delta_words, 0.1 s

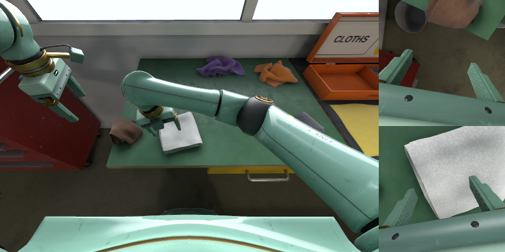R -86 438 264, 18 98 3, 97 -18 17, 84. L -336 309 274, 0 100 0, 18 0 -98, 90. Base. Head 0 57. Camera 1280, 0 84 54, 100 0 0

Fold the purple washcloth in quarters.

R right 8 up 26 away 2 tipaway 0 L right 10 up 1 away 2 cw 1 open 3 E501500
